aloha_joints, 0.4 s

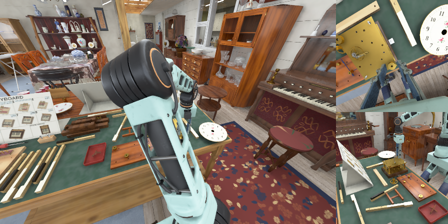R joints -35 28 -72 112 30 62 145, 415 -161 122, 0 0 -100, -26 -97 0, 39. Torso joints 230. Base. Camera 2 103 603, 76 -30 -58, -37 -93 0
[-0.618, 0.487, -1.263, 1.956, 0.526, 1.089, 2.531, 0.28, 0.230, 0.000, 0.000, 0.000]

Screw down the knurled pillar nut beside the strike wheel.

[-0.549, 0.408, -1.142, 1.954, 0.427, 1.051, 2.127, 0.28, 0.230, 0.000, 0.000, 0.000]
